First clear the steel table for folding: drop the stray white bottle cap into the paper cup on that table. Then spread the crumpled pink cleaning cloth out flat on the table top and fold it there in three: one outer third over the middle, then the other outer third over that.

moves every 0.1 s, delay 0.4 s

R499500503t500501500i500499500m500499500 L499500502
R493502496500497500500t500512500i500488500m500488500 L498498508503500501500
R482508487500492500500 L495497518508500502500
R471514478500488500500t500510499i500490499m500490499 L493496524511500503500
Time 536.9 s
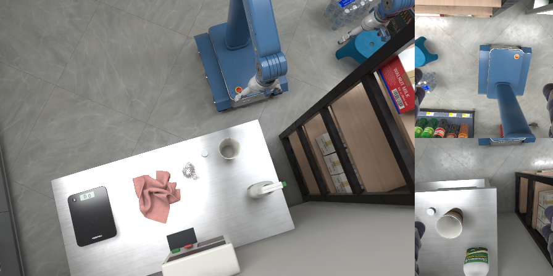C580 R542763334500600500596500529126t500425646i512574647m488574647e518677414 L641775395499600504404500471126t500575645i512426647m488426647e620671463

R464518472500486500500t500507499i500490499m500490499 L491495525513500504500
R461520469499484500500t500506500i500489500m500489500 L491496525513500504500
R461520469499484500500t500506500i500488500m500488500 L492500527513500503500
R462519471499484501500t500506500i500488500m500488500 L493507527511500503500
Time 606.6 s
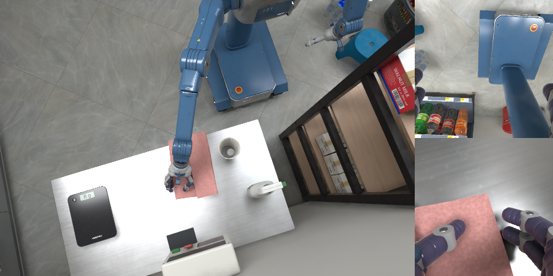C580 R467843256487577438401490508039t500471646i512528647m488528647e486772373 L632840424493597523404500471126t500575645i512426647m488426647e621715458

hold
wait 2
Rt500505500i500495500m500495500
R499499507
R499500507t500505500i500495500m500495500
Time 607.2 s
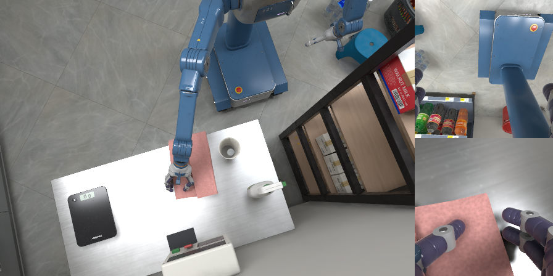C580 R467843256487577438401490508040t500471646i512528647m488528647e486772373 L632840424493597523404500471126t500575645i512426647m488426647e621715458

Rt500505500i500495500m500495500
Rt500505500i500495500m500495500
R498501508t500505500i500495500m500495500
Rt500505500i500495500m500494500
Rt500505500i500495500m500494500
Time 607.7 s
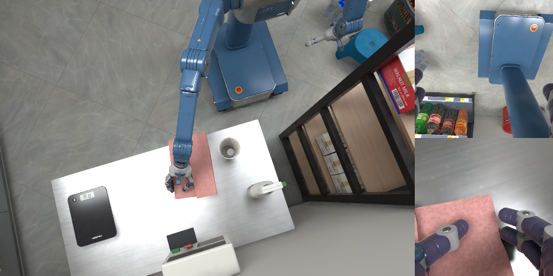C580 R467843256487577437401490508031t500476646i512523646m488525647e486773373 L632840424493597523404500471126t500575645i512426647m488426647e621715458

Rt500505500i500495500
R499502508t500505500i500495500m500493499
Rt500505500i500495500
Rt500505500i500495500m500493499
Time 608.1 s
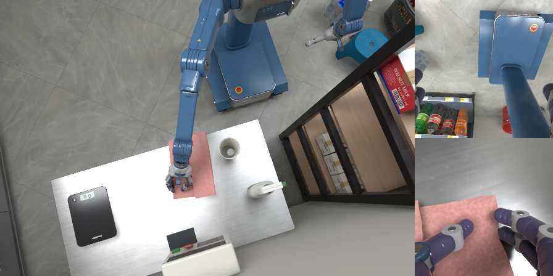C580 R467843256487577437401489508021t500482646i512517647m488523647e486773373 L632840425493597523404500471126t500575645i512426647m488426647e621715458

Rt500505500i500495500
R499503508t500505500i500495500
Rt500505500i500495500m500494500
R499502508t500505500i500495500
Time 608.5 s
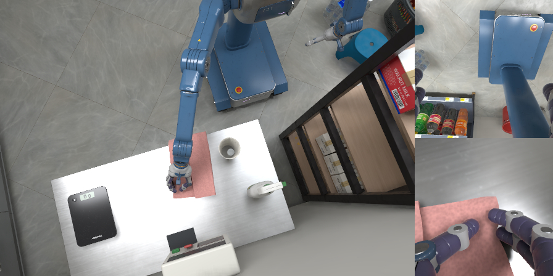C580 R467843256487577437401489508011t500488646i512511647m488520647e486773373 L632840425493597523404500471126t500575645i512426647m488426647e621715458

Rt500505500i500495500m500499500
R499503508t500502499i500498499m500497499
Rt500511494i500491495m500489496
Rt500520488i500483491m500481493
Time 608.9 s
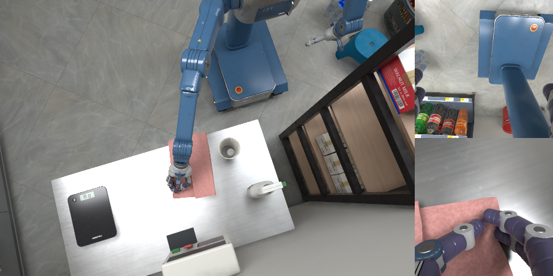C580 R467843256487577437401489508001t500494646i512506647m488518647e486773372 L632840425493597523404500471126t500575645i512426647m488426647e621715458

Rt500525484i500479489m500477491
hold
hold
hold
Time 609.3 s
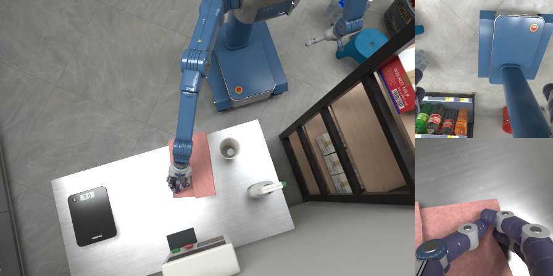C580 R467843255487577437401489508000t500499644i512503646m488514645e486774372 L632840425493597523404500471126t500575645i512426647m488426647e621715458

R501487509
R505475510499500500500
R511466510499499501500
R518467512502498501500t500517490i500486493m500485495
R526475512504496501500t500514492i500488494m500488496
R533485511505494500500t500509495i500492496m500492497
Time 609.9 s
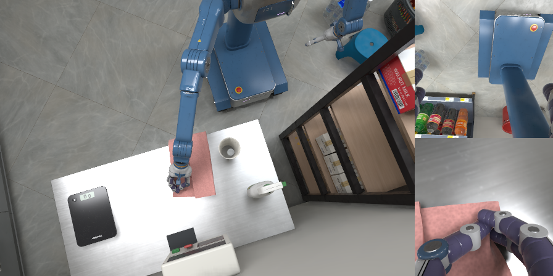C580 R468840255487577437401490507000t500500644i512501646m488513646e486769374 L632840424493597523404500471126t500575645i512426647m488426647e621715458

R535496511506494500500
R535504511506494500500
R530512510505496500500
R524517510504497499500
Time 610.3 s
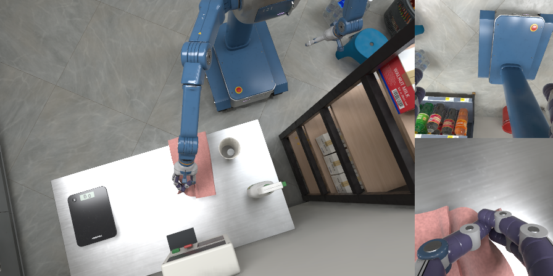C580 R478829257490579439401488501000t500499644i512502646m488512646e490761376 L632840424493597523404500471126t500575645i512426647m488426647e621715458

R516518510503498499500
R512516509502498499500
R505510508
hold
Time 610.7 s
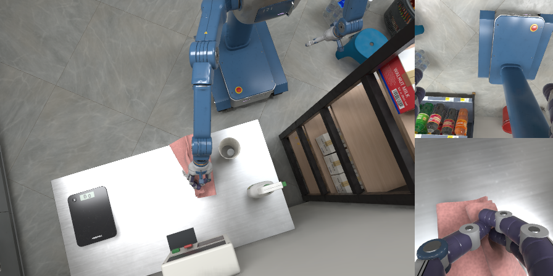C580 R493832259495583445401489492000t500499644i512502646m488512646e496762374 L632840424493597523404500471126t500575645i512426647m488426647e621715458

hold
hold
hold
hold
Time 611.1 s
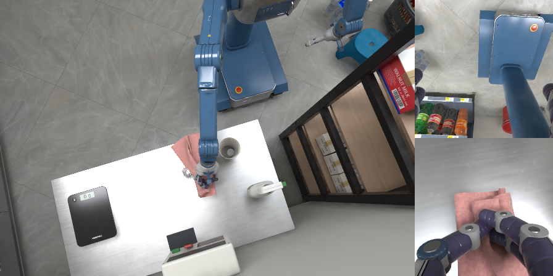C580 R498837260497585447401490489000t500499644i512502646m488512646e498763373 L632840424493597523404500471126t500575645i512426647m488426647e621715458

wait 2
R497500507501501501500t500507496i500494497m500494498
Rt500496499i500504499m500500499
Rt500483501i500515500m500507500
Rt500480501i500517500m500510501
Rt500482501i500515501m500509501
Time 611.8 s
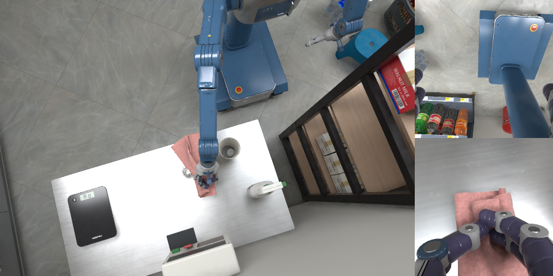C580 R498837260497585447401490489000t500499644i512503646m488512646e498764373 L632840424493597523404500471126t500575645i512426647m488426647e621715458

Rt500491501
Rt500497500m500502500
Ri500502500
hold
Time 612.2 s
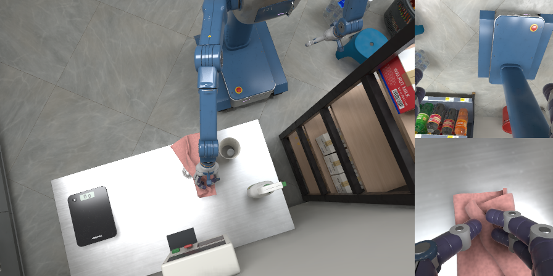C580 R497837260497585447401490490018t500482645i512516646m488519646e498764373 L632840424493597523404500471126t500575645i512426647m488426647e621715458

hold
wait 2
R499501508
R499501509
hold
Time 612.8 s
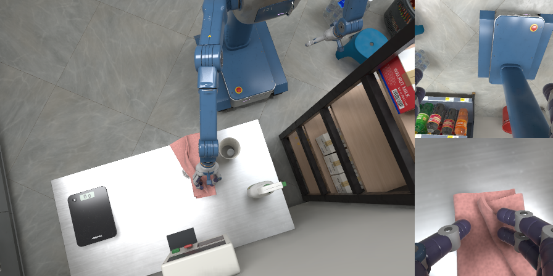C580 R497837260497585447401490490028t500477645i512522647m488522646e498764373 L632840424493597523404500471126t500575645i512426647m488426647e621715458

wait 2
R502502508
R506502509
R509501509
R510500509
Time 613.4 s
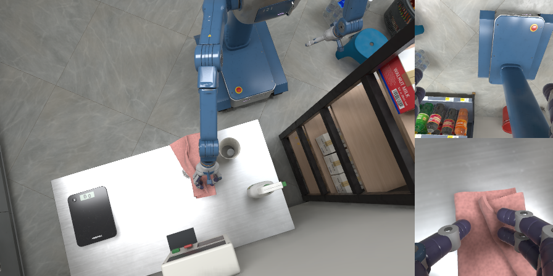C580 R498837260497585447401490490028t500477645i512522647m488522646e498764373 L632840424493597523404500471126t500575645i512426647m488426647e621715458

hold
R500500507
hold
hold
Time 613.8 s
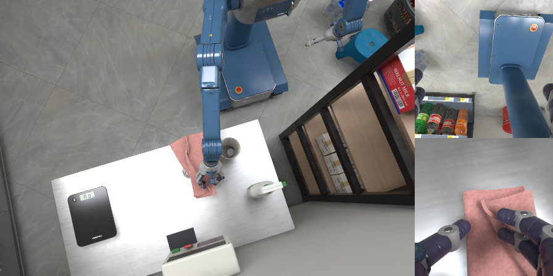C580 R502838261497585447401490490028t500477645i512522647m488522646e500762374 L632840424493597523404500471126t500575645i512426647m488426647e621715458

R499483507t500494500i500506500m500506500
R498470510501500500500
R485473523507497500500
R469486536513493501500
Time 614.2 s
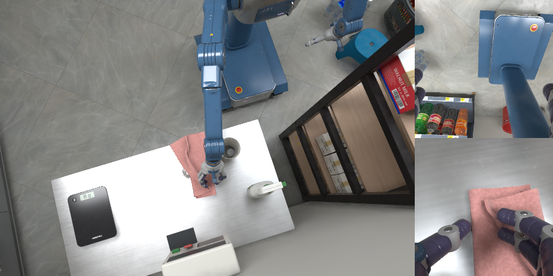C580 R503838261497585448401490490028t500477645i512522647m488522646e500762374 L632840424493597523404500471126t500575645i512426647m488426647e621715458

R458496543517491501500
R453503546520491500500
R456506545520492500500
R459506544518492501500
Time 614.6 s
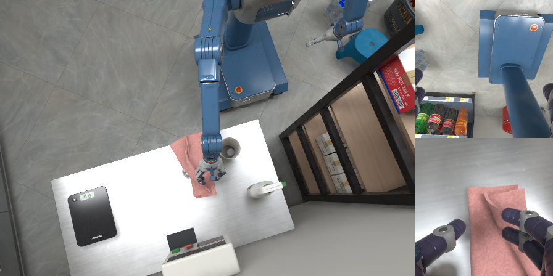C580 R497828268499589455402491483039t500471645i512528647m488528647e495755377 L632840424493597523404500471126t500575645i512426647m488426647e621715458

R462505542517492501500
R466503537515493501500
R471504532513494501500
R476507528511496501500
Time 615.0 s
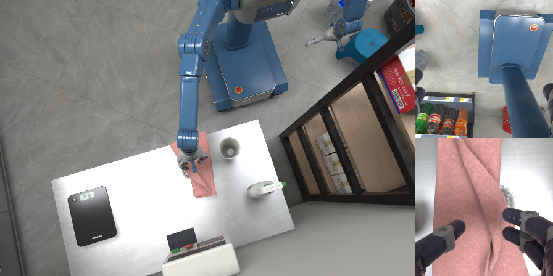C580 R479830285504598480405497468040t500471645i512528647m488528647e483755380 L632840424493597523404500471126t500575645i512426647m488426647e622715458

R486512520506498501500
R494514512
R498509508
hold
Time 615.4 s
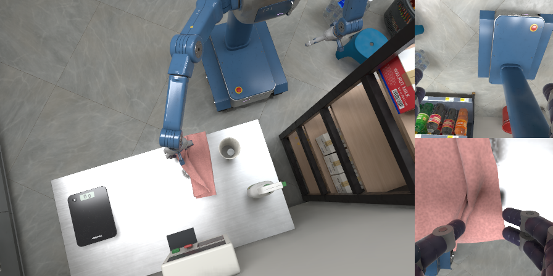C580 R467832296504600499409504459040t500471645i512528647m488528647e478760380 L632840424493597523404500471126t500575645i512426647m488426647e622715458

R499500507
hold
hold
hold
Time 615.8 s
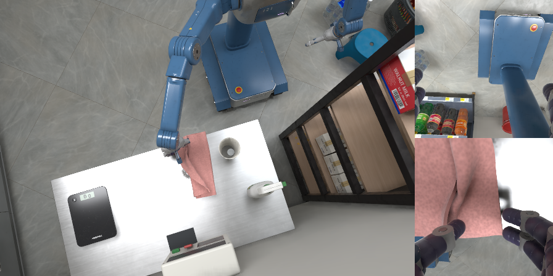C580 R466837298504600501409504458040t500471645i512528647m488528647e477761380 L632840424493597523404500471126t500575645i512426647m488426647e621715458

R499498507
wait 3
R498507507501502500500
R497515508501503500500
R497517508500503500500
R497513508
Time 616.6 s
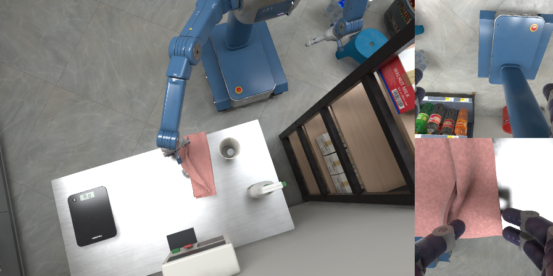C580 R466837298504600501409504458040t500471645i512528647m488528647e477762379 L632840424493597523404500471126t500575645i512426647m488426647e621715458

R497506508500502501500
hold
hold
hold
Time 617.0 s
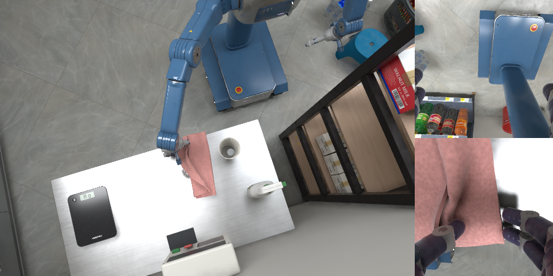C580 R465843298504600502408505461040t500471645i512528647m488528647e477765378 L632840424493597523404500471126t500575645i512426647m488426647e621715458

Rt500504500i500495500m500495500
R499500506
Rt500504500
R500501507t500504500i500496500m500496500
Rt500504500i500496500m500496500
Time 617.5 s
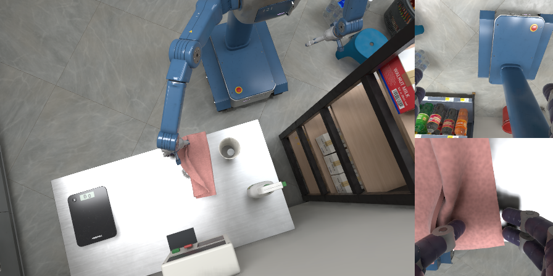C580 R465844298503600502408504462038t500472645i512527646m488527646e477765378 L632840424493597523404500471126t500575645i512426647m488426647e621715458

Rt500504500i500496500m500496500
R498501507t500504500i500496500m500496500
Rt500504500i500496500m500496500
Rt500504500i500496500m500496500
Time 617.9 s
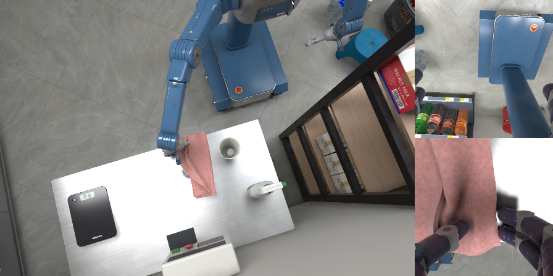C580 R465844298503600502408504461028t500477645i512522646m488522646e477765378 L632840424493597523404500471126t500575645i512426647m488426647e621715458

R499502507t500504500i500496500m500496500
Ri500496500m500496500
Rt500503501i500496501m500496501
R498501506t500498501i500496501m500496501
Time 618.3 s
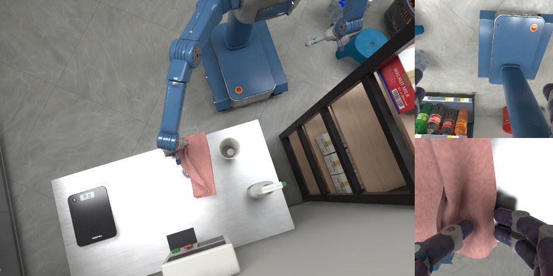C580 R465844298504600502408504461019t500481645i512517646m488517646e477765378 L632840424493597523404500471126t500575645i512426647m488426647e621715458

Ri500496500m500495500
Ri500494500m500494500
R499502507i500494500m500494500
Ri500495500m500495500
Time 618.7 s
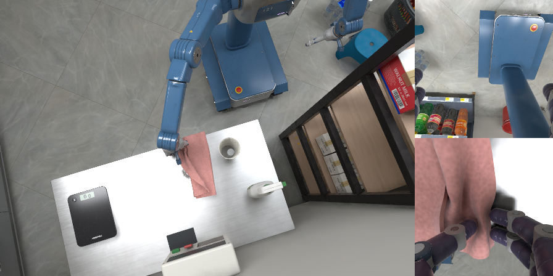C580 R465844298504600502408504462012t500484645i512513647m488513647e477765378 L632840425493597523404500471126t500575645i512426647m488426647e621715458

Ri500494500m500494500
Ri500494500m500494500
R499501507i500494500
Rt500509497i500493496m500493496
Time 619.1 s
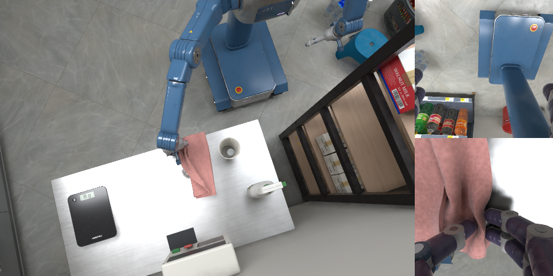C580 R465844298504600502408504461006t500483645i512507647m488506647e477765378 L632840424493597523404500471126t500575645i512426647m488426647e621715458

Rt500520492i500486492m500486492
Rt500528486i500481488m500480488
Rt500526487m500481489
hold
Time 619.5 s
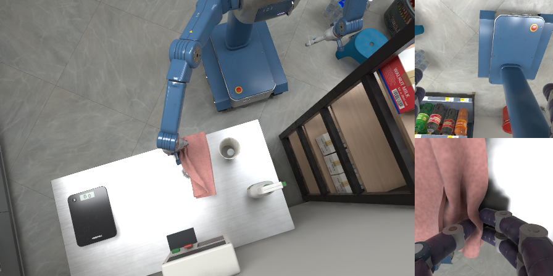C580 R465844298504600502408504461002t500482645i512502647m488502647e477765378 L632840424493597523404500471126t500575645i512426647m488426647e621715458

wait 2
R501484508497502502500
R506469510495503504500
R516465515496506504500
R526473520499508502500
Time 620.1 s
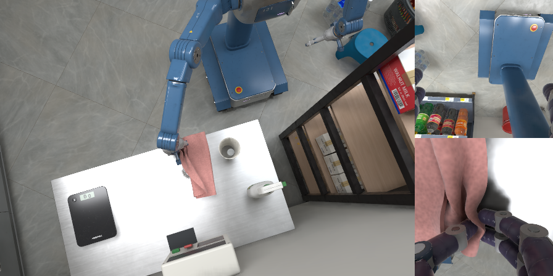C580 R465844298504600502408504462000t500485645i512502646m488501646e477765378 L632840424493597523404500471126t500575645i512426647m488426647e621715458

R531489521501507501500
R530504520503506500500
R523513516503505499500
R515515513
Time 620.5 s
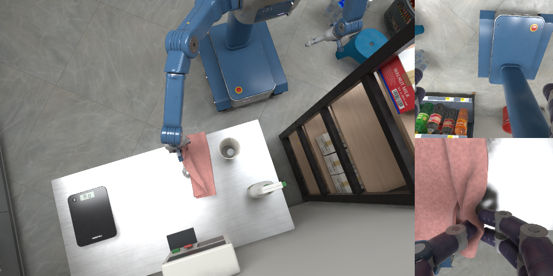C580 R470833301500600496406498467000t500485645i512502646m488501646e475751386 L632840424493597523404500471126t500575645i512426647m488426647e621715458

R507510509
R501502506500501500500
hold
hold
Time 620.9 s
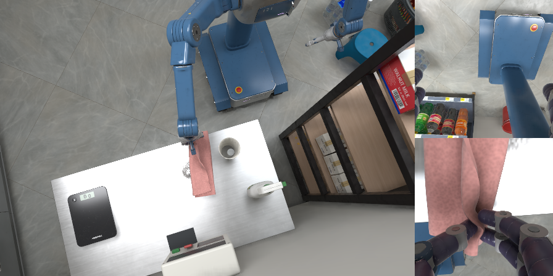C580 R483836307500600499403499474000t500485645i512502646m488501646e478747388 L632840424493597524404500471126t500575645i512426647m488426647e621715458

hold
hold
hold
hold
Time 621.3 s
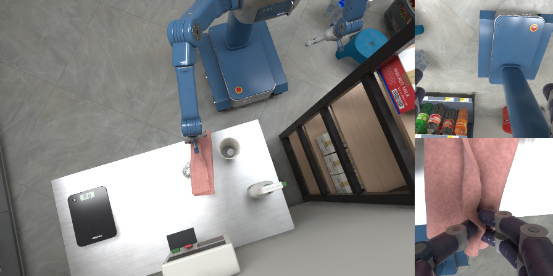C580 R484837308500600499403500474000t500485645i512502646m488501646e478746388 L632840424493597523404500471126t500575645i512426647m488426647e621715458

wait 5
R498499504t500522489i500484491m500484491
R499500504t500510495i500498496m500498496
R500500504t500495500i500516500m500517500
R501499504t500488501i500522500m500522500
R502498504t500485502i500523501m500524501
R503498505t500490501i500514501m500514501
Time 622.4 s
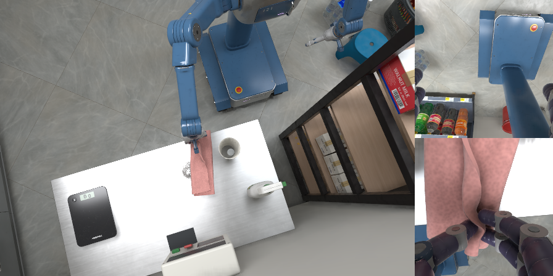C580 R484837308500600499403500474000t500485644i512503646m488502646e478746388 L632840424493597523404500471126t500575645i512426647m488426647e621715458

R503499505t500497500i500505500m500505500
R502499504
R502499504
R502499505
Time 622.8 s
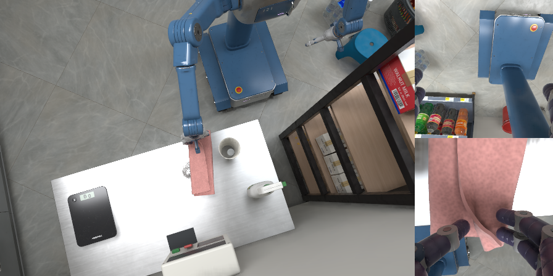C580 R486837309500600499403500474036t500473645i512526646m488526646e479746388 L632840424493597523404500471126t500575645i512426647m488426647e621715458

hold
hold
hold
R499486496498502500500t500511500i500489500m500489500
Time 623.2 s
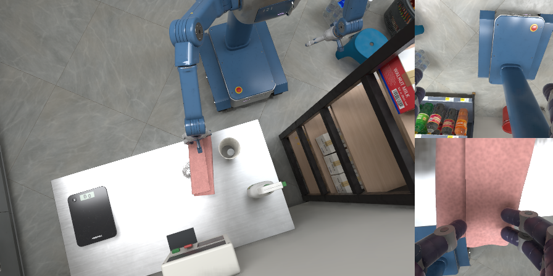C580 R488838309500600499403500474036t500473645i512526646m488526646e480745388 L632840424493597523404500471126t500575645i512426647m488426647e621715458

R501475487497503500500
R503480474494506500500t500511500i500489500m500489500
R503493462490510500500t500503499i500498499m500498499
R504500456488511500500t500511496i500492497m500492497
R504502457488511500500t500503499i500498499m500498499
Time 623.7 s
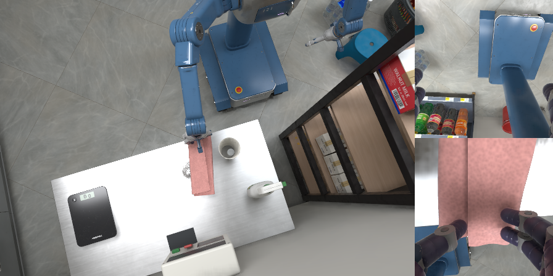C580 R488834307500600497403499476026t500478645i512522646m488522646e482744388 L632840424493597523404500471126t500575645i512426647m488426647e621715458

R503502460489511500500t500511496i500491498m500491498
R504505465490510500500t500516492i500487495m500487495
R504515479493507499500t500498501i500502501m500501501
R502523491495504500500t500502500i500498500m500498500
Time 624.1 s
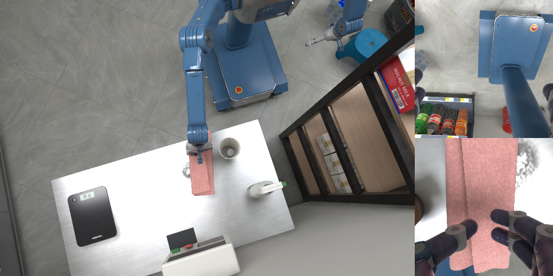C580 R490831289499599484401497489007t500489643i512513645m488513645e490752380 L632840424493597523404500471126t500575645i512426647m488426647e621715458

R499523499497502500500t500490506i500506504m500506504
R498517505
R498509509t500493503i500504502m500504502
hold
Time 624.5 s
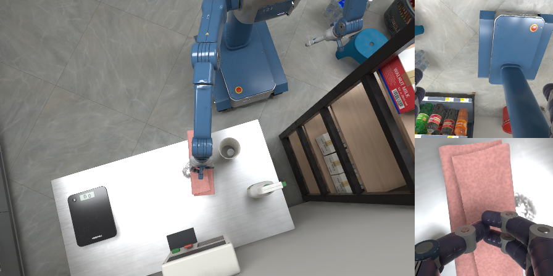C580 R492835273497597474400498501000t500495641i512508644m488507644e497766373 L632840424493597523404500471126t500575645i512426647m488426647e621715458

Rt500498500m500503501
Rt500498501
Rt500498501m500504501
Rt500497501
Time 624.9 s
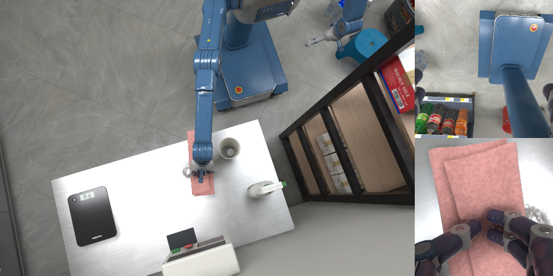C580 R492841271497596472400498502005t500489645i512511646m488510646e497769371 L632840424493597523404500471126t500575645i512426647m488426647e621715458

R499501511m500504501
R500503505496501501500
R500503497491501501500m500504501
R500502492489500501500
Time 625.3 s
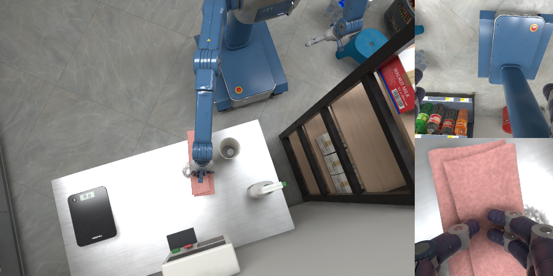C580 R492841271497596472400498502007t500487645i512512647m488511646e497769371 L632840424493597523404500471126t500575645i512426647m488426647e621715458

R500502489489500502500m500504502
R500501489489500502500m500503502
R499501491490500501500
R498501497493501500500t500499500
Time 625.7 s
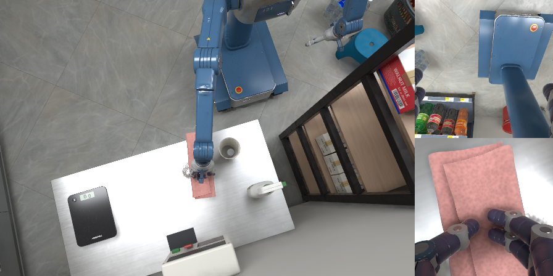C580 R493841267496592462400497503008t500486646i512512647m488512646e497768372 L632840425493597523404500471126t500575645i512426647m488426647e621715458

hold
hold
Rt500500501
R499502509t500498500i500503500m500505501
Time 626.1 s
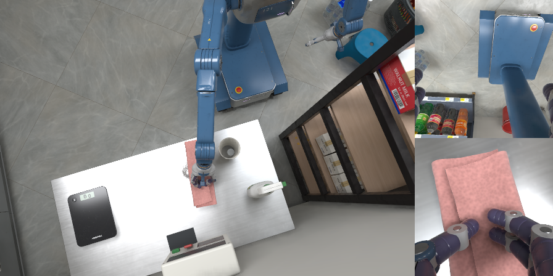C580 R493841259495586450400496503009t500486646i512512647m488513647e498769371 L632840424493597523404500471126t500575645i512426647m488426647e621715458

R498490510t500486500i500515500m500518500
R497475512t500474499i500526500m500533498
R487467523504501500500t500474500i500527500m500533498
R472469538509501499500m500517499
R461478549514501499500m500503500
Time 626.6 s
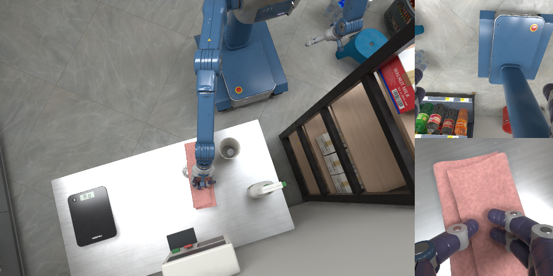C580 R493840259495586449400496503012t500485646i512513647m488515647e497768372 L632840424493597523404500471126t500575645i512426647m488426647e621715458

R457487554516501499500
R456490554517501498500
R456488553517501498500
R458487550516501499500m500499500
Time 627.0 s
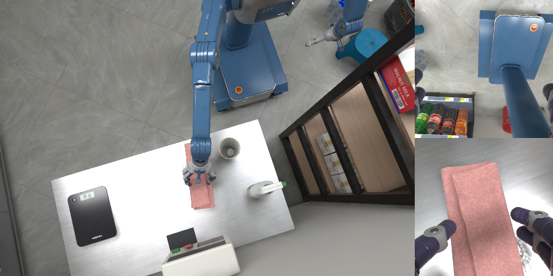C580 R486826266496589455400497503068t500458646i512541647m488546646e489757378 L632840424493597523404500471126t500575645i512426647m488426647e621715458

R461487547515501499500
R465489542513501499500
R470491537511501500500
R475492532510501500500
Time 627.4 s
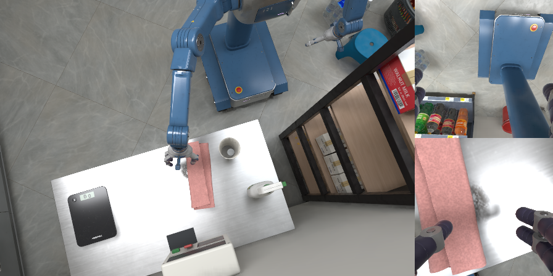C580 R468821286499597476400499503069t500456646i512543647m488544647e476752385 L632840424493597524404500471126t500575645i512426647m488426647e622715458

R480493528509501500500
R487495521
R494498513
hold
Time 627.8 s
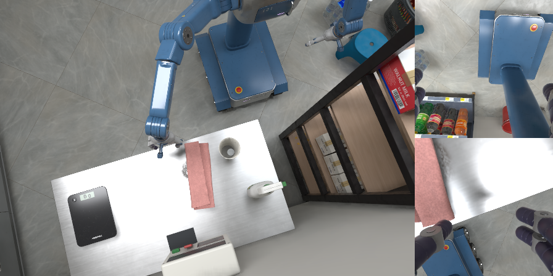C580 R454817301500600493400500503069t500456646i512543647m488543647e469752389 L632840424493597523404500471126t500575645i512426647m488426647e622715458

R500500507501501500500
hold
hold
hold
